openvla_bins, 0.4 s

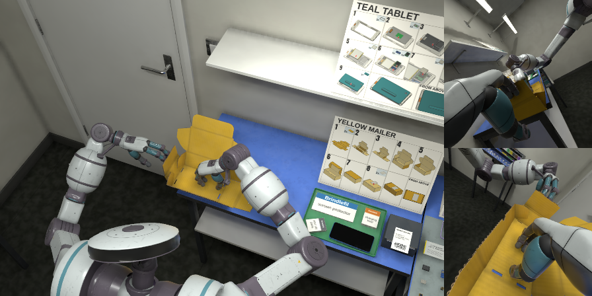R -48 152 1992, 6 61 79, -92 -28 28, 45, tips 21 25 153, 30 91 154, 6 91 155. L -277 54 1998, 61 58 54, -76 23 61, 85, tips 21 -5 153, 29 -110 155, 5 -111 154. Base. Camera 2487, -6 -61 -79

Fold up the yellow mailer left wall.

128 128 128 128 128 128 112 128 128 128 128 128 128 128 128 128 147 130 119 132 117 136 184 128 128 128 129 128 127 128 128 128 128 128 128
